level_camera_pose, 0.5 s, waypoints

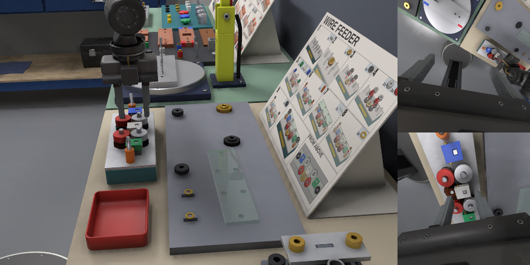R -145 399 855, 0 100 0, 99 0 11, 42. L -175 57 1118, 0 100 0, 38 0 -93, 110. Camera 504, -1 47 88, 100 2 0
R464600464500600500599500511042 L456514530500600500538500407110

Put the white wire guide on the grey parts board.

R463603464500600500599500511041 L456514529
